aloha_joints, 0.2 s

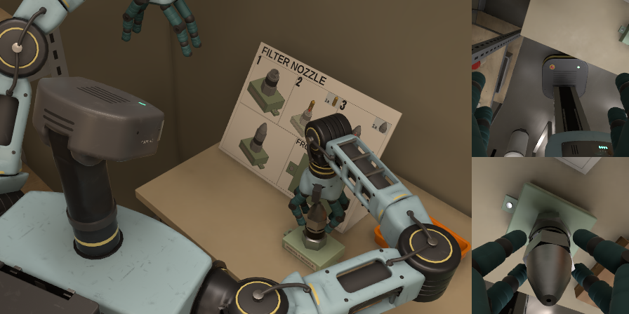R joints 89 48 -84 101 -89 95 -42, 483 -200 105, 0 0 -100, 8 -100 0, 40, tips 18 -28 131, 19 28 131, -19 28 131, -19 -28 131. L joints 148 9 -129 45 -33 115 -61, 474 142 449, 0 0 -100, 0 -100 0, 112, tips 19 66 131, 19 -66 131, -19 -66 131, -19 66 131. Torso joints 659. Base. Camera -373 -413 992, 70 33 -64, 43 -90 0
[2.581, 0.155, -2.250, 0.789, -0.580, 2.008, -1.067, 1.00, 0.019, 0.066, 0.131, 0.019, -0.066, 0.131, -0.019, -0.066, 0.131, -0.019, 0.066, 0.131, 1.561, 0.842, -1.470, 1.757, -1.560, 1.663, -0.732, 0.36, 0.018, -0.028, 0.131, 0.019, 0.028, 0.131, -0.019, 0.028, 0.131, -0.019, -0.028, 0.131, 0.659, 0.000, 0.000, 0.000]

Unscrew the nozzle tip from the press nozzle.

[2.581, 0.154, -2.250, 0.788, -0.580, 2.008, -1.067, 1.00, 0.019, 0.066, 0.131, 0.019, -0.066, 0.131, -0.019, -0.066, 0.131, -0.019, 0.066, 0.131, 1.557, 0.842, -1.465, 1.756, -1.562, 1.664, -0.131, 0.36, 0.019, -0.029, 0.131, 0.019, 0.028, 0.131, -0.019, 0.029, 0.131, -0.019, -0.029, 0.131, 0.659, 0.000, 0.000, 0.000]
